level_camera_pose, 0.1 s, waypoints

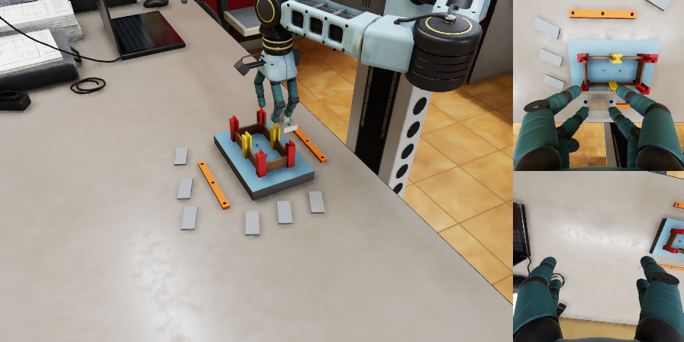R -211 367 1138, 0 100 0, 58 0 -82, 112, tips 19 -66 131, 19 66 131, -19 66 131, -19 -66 131. L 33 503 784, -1 100 0, -43 -1 90, 47, tips 19 32 131, 19 -31 131, -19 -21 134, -19 22 135. Camera 680, -1 66 75, 100 2 0
R447592534500600500558500418112t500500500i500500500m500500500r500500500 L508626446499600500457499590047t500500500i500500500m500500500r500500500

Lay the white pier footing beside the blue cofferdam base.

L523631441500600500457500590046t500501499i500499500m500514496r500486497
